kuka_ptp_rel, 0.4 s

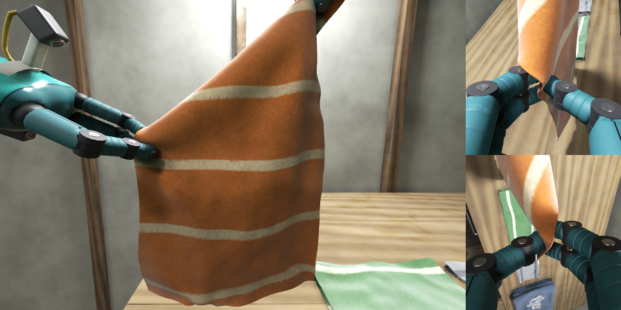R joints 153 57 -104 102 122 -86 66, 401 -104 1271, 34 -11 -93, 94 2 34, 0, tips 0 -4 143, 12 6 145, -12 6 146. L joints 36 72 -17 131 -81 46 -119, 397 112 1093, 34 -82 -46, -94 -24 -25, 0, tips 0 7 145, 12 -3 145, -12 -3 146. Torso joints 486. Base. Head 0 6. Camera 200 0 1106, 99 0 -11, 0 -100 0

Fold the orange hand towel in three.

R: PTP_REL {A1 -1.34, A2 -0.11, A3 0.31, A4 -0.40, A5 2.07, A6 -2.28, A7 -0.66}
L: PTP_REL {A1 3.36, A2 2.14, A3 0.03, A4 0.46, A5 1.19, A6 4.22, A7 0.72}
SET_torso({t1 1.7})
